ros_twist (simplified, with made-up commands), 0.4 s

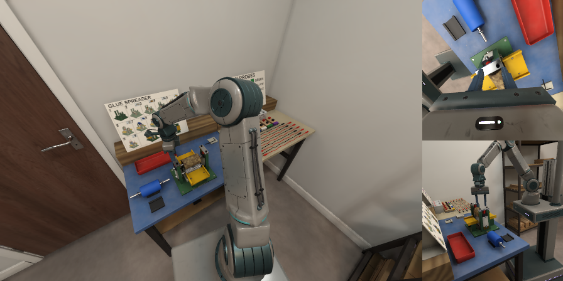R 526 139 1011, 1 -1 -100, 97 -23 1, 40. Base. Camera 3 122 1543, 71 -25 -66, -33 -94 0

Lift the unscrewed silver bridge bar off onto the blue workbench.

twist: {linear: {x: -0.020, y: -0.005, z: 0.003}, angular: {x: 0.02, y: 0.00, z: -2.07}}
gripper: {position: 0.040}
cmd_vel: {linear: {x: 0.000, y: 0.000}, angular: {z: 0.000}}
